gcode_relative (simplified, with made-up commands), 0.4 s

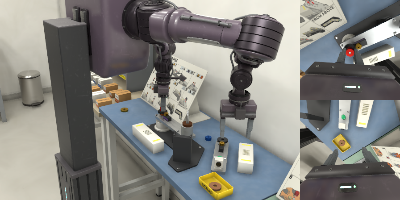R 336 -334 207, 0 0 -100, 79 -62 0, 77. L 387 139 117, 0 0 -100, -61 -79 0, 25. Base. Camera -475 -977 772, 53 75 -40, 82 -58 -1

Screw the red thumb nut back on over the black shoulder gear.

T2 G91 G1 X-0.5 Y0.6 Z-0.2 A0.2 B-0.3 C-45.2 S0.0
